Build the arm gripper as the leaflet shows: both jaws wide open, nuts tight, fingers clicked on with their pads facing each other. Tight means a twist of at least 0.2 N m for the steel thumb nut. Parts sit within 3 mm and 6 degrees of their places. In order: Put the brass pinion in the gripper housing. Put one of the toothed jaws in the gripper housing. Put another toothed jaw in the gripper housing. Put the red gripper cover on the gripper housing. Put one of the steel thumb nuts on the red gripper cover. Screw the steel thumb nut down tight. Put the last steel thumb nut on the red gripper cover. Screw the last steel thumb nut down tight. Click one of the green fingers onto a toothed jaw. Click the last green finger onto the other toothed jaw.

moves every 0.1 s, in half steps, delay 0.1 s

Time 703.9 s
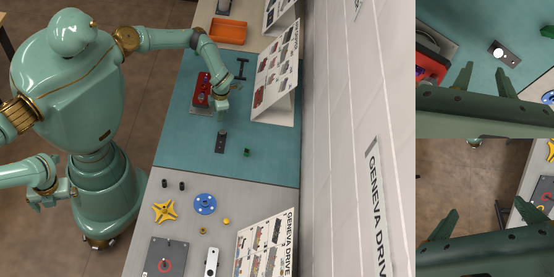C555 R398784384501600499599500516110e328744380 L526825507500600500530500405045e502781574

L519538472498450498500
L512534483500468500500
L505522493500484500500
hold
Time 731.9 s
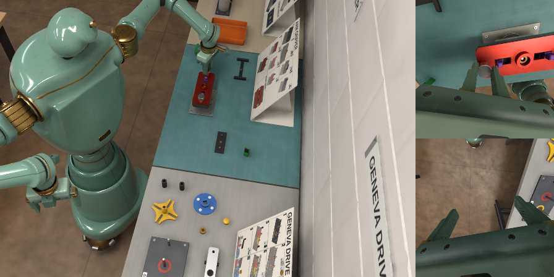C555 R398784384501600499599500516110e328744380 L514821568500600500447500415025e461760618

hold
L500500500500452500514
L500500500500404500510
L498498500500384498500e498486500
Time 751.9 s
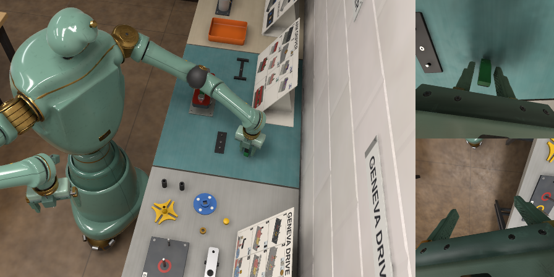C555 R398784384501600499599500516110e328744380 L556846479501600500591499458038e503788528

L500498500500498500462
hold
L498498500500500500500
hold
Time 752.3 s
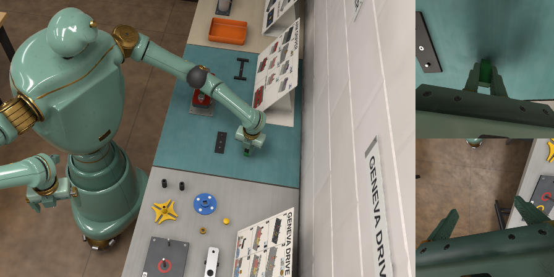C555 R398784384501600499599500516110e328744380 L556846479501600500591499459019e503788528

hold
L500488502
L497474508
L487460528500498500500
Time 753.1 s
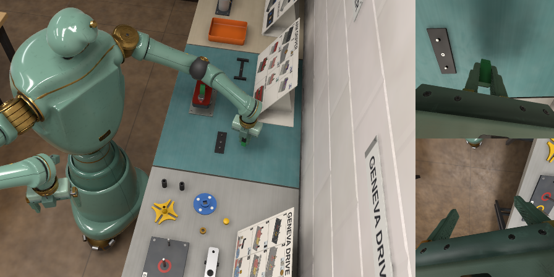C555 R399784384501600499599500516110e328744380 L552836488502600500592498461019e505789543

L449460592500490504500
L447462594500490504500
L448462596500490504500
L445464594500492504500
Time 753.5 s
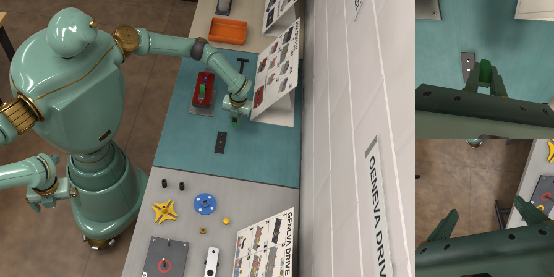C555 R398784384501600499599500516110e328744380 L542828507502600500595498468019e503784568

L445466594500492504500
L448468596500490502500
L448468598500490502500
L448468598500490502500
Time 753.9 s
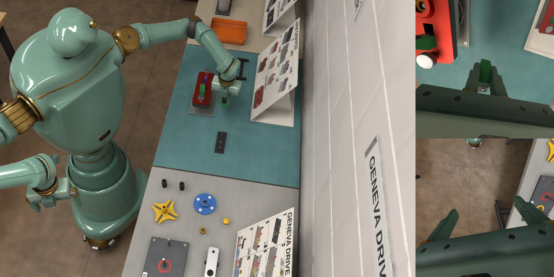C555 R398784384501600499599500516110e328744380 L531821526502600500596498474019e496773589

L450470596500490502500
L448474596500490502500
L448482596500490502500e409402558
L454488583500492502500
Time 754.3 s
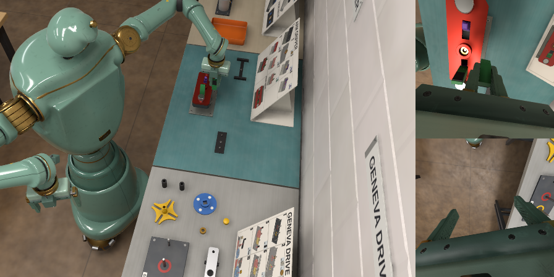C555 R398784384501600499599500516110e328744380 L520815546502600500598498480019e481753606

L465496566500494502500
L478504542500496502500
L488506523
L497504510500498500500
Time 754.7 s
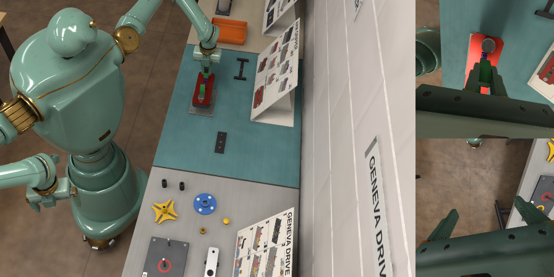C555 R398784384501600499599500516110e328744380 L512814560501600500599499485019e467741613

hold
hold
hold
L500502500
L500508500
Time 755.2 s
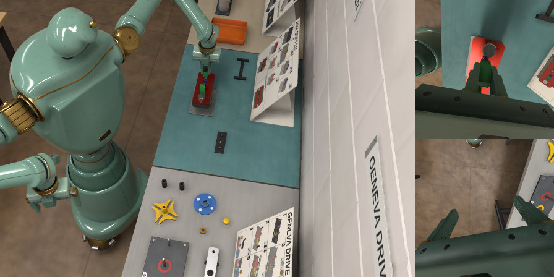C555 R398784384501600499599500516110e328744380 L512815561501600500599499486019e466740613

L502512500500498498500
L502510498
L500508498
L498508500
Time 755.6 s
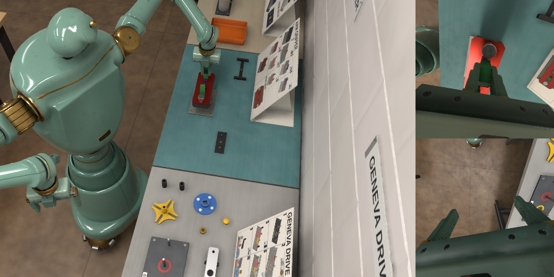C555 R398784384501600499599500516110e328744380 L512817561502600500599498487019e466741613

L498508500
L498508500
L500508500
L500508502
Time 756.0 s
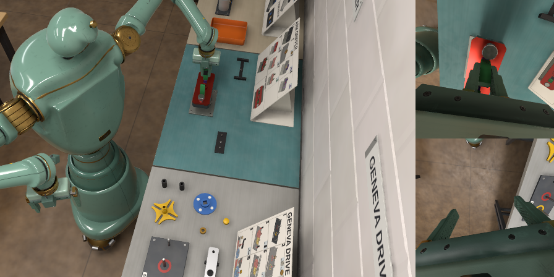C555 R398784384501600499599500516110e328744380 L512819561502600500599498487019e467741613

L500510502
L500508502
L500506502
L500506500
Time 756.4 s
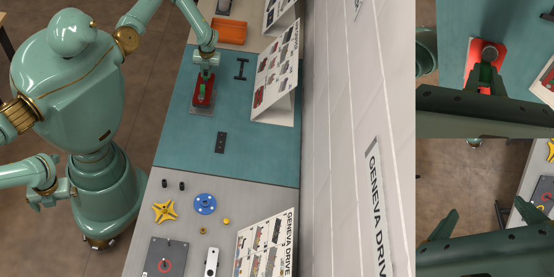C555 R398784384501600499599500516110e328744380 L512820561501600500599499487019e467742613

L500508500
hold
hold
L500500500
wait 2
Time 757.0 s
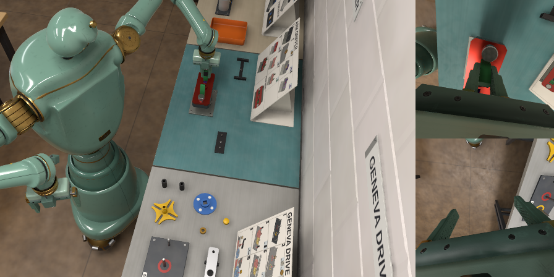C555 R398784384501600499599500516110e328744380 L512820561501600500599499487019e467742612

hold
L500500500500500500514
L500500500500500500511
L500498502
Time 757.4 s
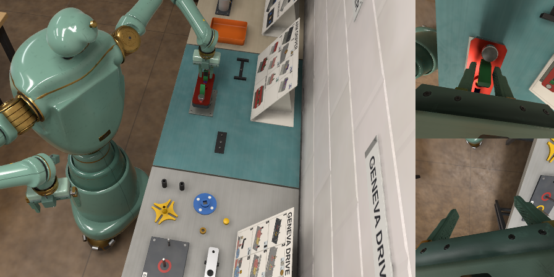C555 R398784384501600499599500516110e328744380 L512821561501600500599499487032e467742612

L500490502
L500476500498500500500
L500450500
L496428496
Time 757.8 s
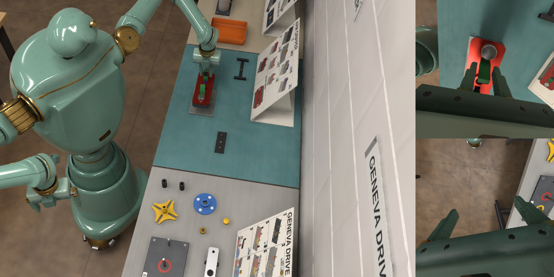C555 R398784384501600499599500516110e328744380 L512817561501600499599499487030e467741613

L488422477
L478428458500500500540
L470442443e517496490
L468456439
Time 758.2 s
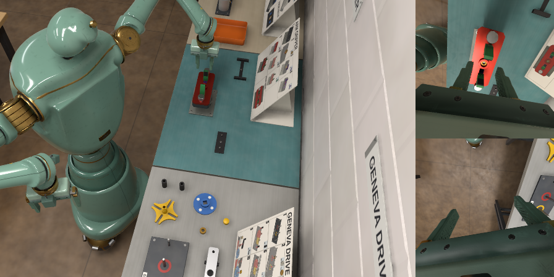C555 R398784384500600499599500516110e328744380 L509802556502600499599498487060e465737612

L473472449
L482484466
L490492483
hold
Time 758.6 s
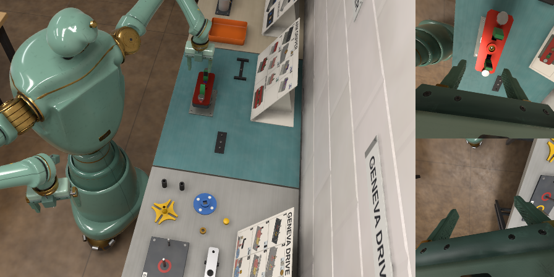C555 R398784384500600499599500516110e328744380 L505796546502600500599498487070e470737610

hold
hold
hold
hold
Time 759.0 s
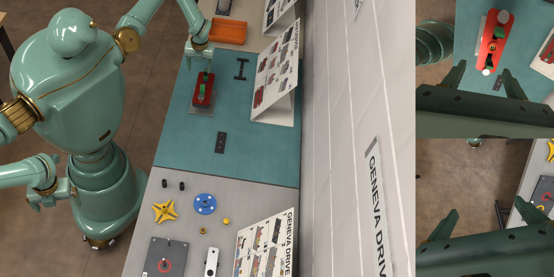C555 R398784384501600499599500516110e328744380 L504796546502600499599498487070e470737609

hold
hold
hold
hold
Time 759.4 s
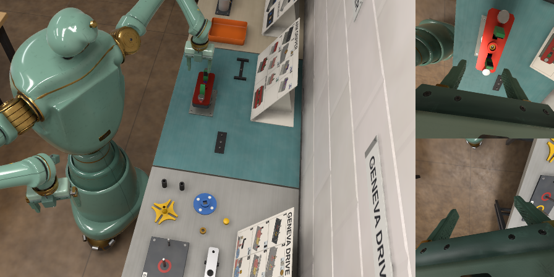C555 R398784384501600499599500516110e328744380 L504796546502600499599498487070e470737609

done
